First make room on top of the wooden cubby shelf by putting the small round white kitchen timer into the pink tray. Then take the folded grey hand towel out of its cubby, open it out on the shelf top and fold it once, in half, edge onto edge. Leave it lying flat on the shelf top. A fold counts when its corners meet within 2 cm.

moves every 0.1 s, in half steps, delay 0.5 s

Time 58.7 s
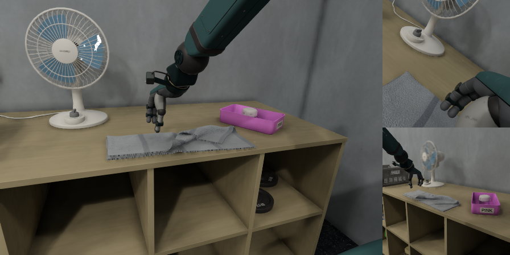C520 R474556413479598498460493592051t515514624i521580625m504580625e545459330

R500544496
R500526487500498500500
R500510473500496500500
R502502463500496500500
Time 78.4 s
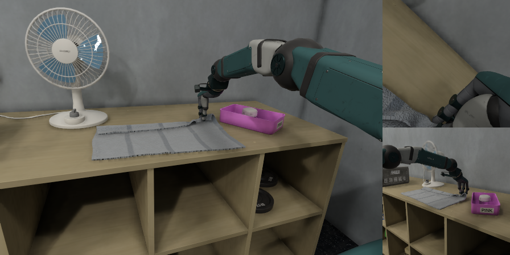C520 R516570483499600507471493596000t517536626i522552626m503551626e553508369

R491498527516500506500t499490499i499513498m500511500
R489498528519500506500t500494500i500506499m500506500
R488500526519500506500t500496500i500503500m500504500
R488496526519500506500
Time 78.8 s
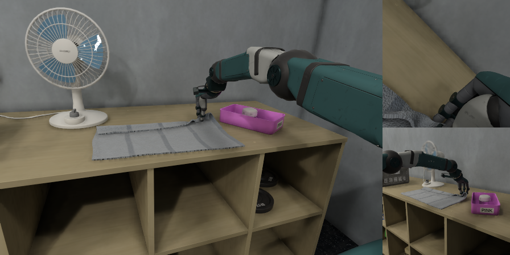C520 R514572486500599511468490594004t516536625i522555626m504555625e552513369

R488498526521500507500
R488496526521500507500i500499500
R494478514513500505500
R498460501
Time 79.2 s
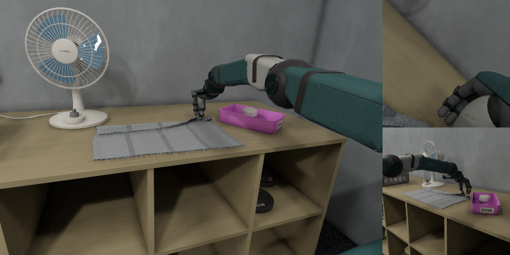C520 R511571491496597522469478592024t515528624i521567625m504566625e551517370

R496440482498500501500
R487440464493498499500t500499500i500501500m500501500
R477452438485498501500
R466468416479498502500t500498500i500502500m500502500
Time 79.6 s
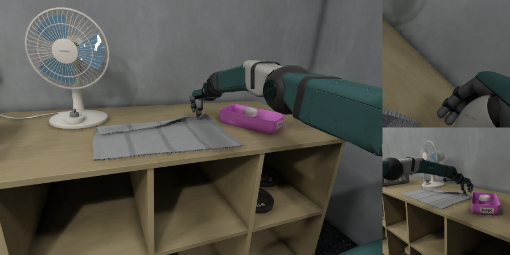C520 R509570497491593535470464588024t515528624i521566625m504566625e551520370

R461478406476496501500m500501500
R457480403475496499500t500498500i500502500m500501500
R458480405474496497500m500501500
R458480405474496497500i500502500m500502500
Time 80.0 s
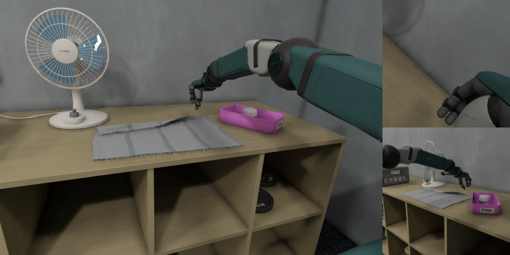C520 R507559492491594533470465589024t515527624i521566625m504567625e551508368

R459480406474496497500i500501500
R462482412477496498500t500499500i500501500
R466486430481498498500
R476490450486498498500
